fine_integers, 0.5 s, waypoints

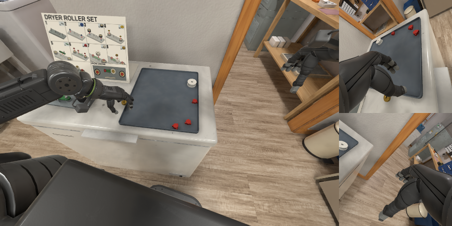R 498 -212 1093, 0 0 -100, 100 0 0, 81, tips 13 -10 103, 18 89 104, 3 89 105, -11 90 102, -24 88 86. L 356 286 933, 0 2 -100, -73 69 1, 40, tips 13 -13 105, 20 -66 106, 6 -65 105, -9 -34 56, -18 -33 50. Base. Camera 122 23 1318, 56 18 -81, 30 -95 0
49815,-21158,109256,22213,22206,-50,8060,1256,-1029,10331,1775,8900,10427,331,8949,10526,-1055,8991,10218,-2367,8785,8576,35569,28647,93268,-12375,28776,195,3977,1260,-1297,10500,1956,-6557,10565,562,-6511,10522,-855,-3378,5557,-1817,-3333,4966,0,0,0

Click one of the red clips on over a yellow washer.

49867,-21202,109224,22211,22204,-66,8060,1253,-1027,10332,1776,8898,10428,330,8947,10526,-1055,8989,10218,-2367,8783,8577,37526,12486,91268,-6569,30709,-17,4034,1273,-1215,10495,1954,-6560,10563,557,-6494,10514,-859,-3370,5552,-1799,-3335,4978,1,-1,0
